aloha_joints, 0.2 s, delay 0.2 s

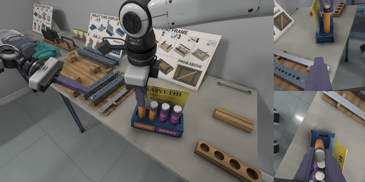R joints 125 -3 -112 83 120 -73 168, 446 67 168, 15 -1 -99, 99 -4 15, 27. L joints 69 78 -71 89 -41 71 -85, 471 300 139, 17 -80 -57, -99 -14 -10, 0. Torso joints 276. Base. Camera 152 18 472, 73 16 -67, 22 -98 0
[1.198, 1.366, -1.233, 1.555, -0.712, 1.237, -1.490, 0.00, 2.182, -0.054, -1.962, 1.445, 2.100, -1.270, 2.933, 0.21, 0.276, 0.000, 0.000, 0.000]

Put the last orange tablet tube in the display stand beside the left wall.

[1.198, 1.366, -1.233, 1.556, -0.712, 1.237, -1.490, 0.00, 2.170, -0.048, -1.961, 1.445, 2.099, -1.266, 2.920, 0.00, 0.276, 0.000, 0.000, 0.000]
